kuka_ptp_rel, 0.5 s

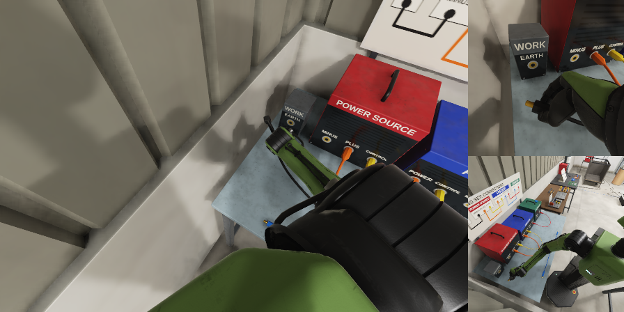R joints -5 31 90 -71 118, 441 -446 76, 46 11 -88, -18 -96 -21, 20, tips 15 28 124, 23 62 125, 9 63 125, -10 42 56. Torso joints 909. Base. Head -33 58. Camera 108 -38 800, 44 -29 -85, -55 -84 0

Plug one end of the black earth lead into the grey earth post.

PTP_REL {A1 6.12, A2 -1.84, A3 -3.21, A4 -11.97, A5 13.29}
GRIP(5.1)
